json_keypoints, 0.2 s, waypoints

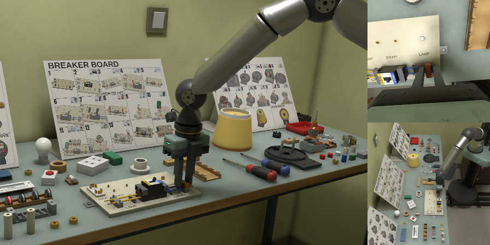R 644 7 38, 0 0 -100, -76 -65 0, 22. Camera 601 1122 500, 5 -96 -27, -99 -7 9
{"arm": {"points": [644.0, 7.0, 158.1, 659.8, 20.4, 38.0, 627.7, -6.9, 38.1]}}

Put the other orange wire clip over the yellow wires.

{"arm": {"points": [644.0, 7.0, 160.1, 662.0, 22.4, 40.0, 625.4, -8.8, 40.1]}}
